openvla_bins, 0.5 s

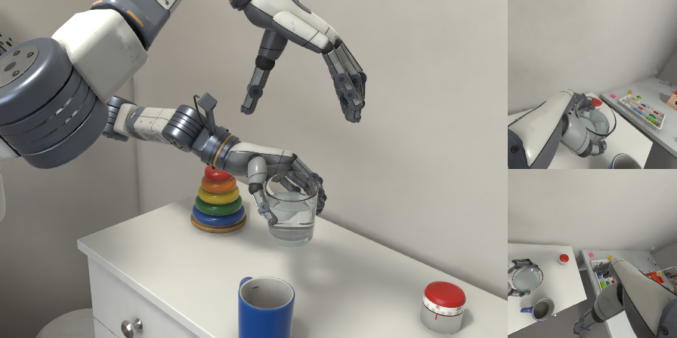R 53 -74 684, -3 92 40, 100 2 2, 96, tips 15 -12 123, 21 106 124, 4 106 125, -13 107 122, -28 104 102. L 63 61 888, 39 83 -40, -91 27 -32, 63, tips 15 -7 124, 20 -84 125, 4 -86 125, -12 -87 122, -28 -83 109. Camera 1383, 3 -92 -40

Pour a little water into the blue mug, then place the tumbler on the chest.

128 128 128 128 128 128 255 128 128 128 128 128 128 128 128 128 128 128 128 128 128 128 114 142 83 148 166 138 127 128 128 128 128 128 128 128 128 128 128 128 128 128 128 128
